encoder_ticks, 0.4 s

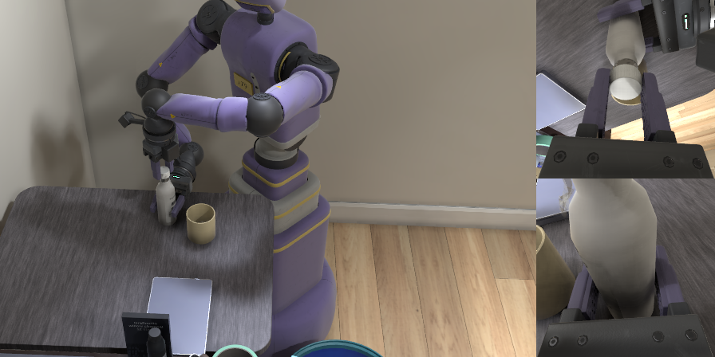R joints 53 27 -96 101 130 52 104, 411 47 48, 85 51 -12, 51 -86 0, 41. L joints 111 22 -103 90 102 -83 160, 400 39 155, 0 1 -100, -100 -7 0, 25. Torso joints 267. Camera 1087 1039 1211, -53 -52 -67, -72 69 3
2651,2354,953,3199,3531,2640,3232,41,3316,2296,880,3067,3213,1103,3866,25,267

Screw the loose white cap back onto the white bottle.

2650,2354,953,3199,3531,2640,3232,32,3293,2296,862,3074,3191,1132,3873,0,267
